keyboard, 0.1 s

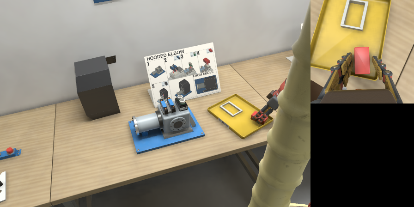R 467 928 956, -28 92 27, 70 0 71, 56. Base. Camera 969, -6 64 77, 100 9 0

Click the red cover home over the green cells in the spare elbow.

> x24
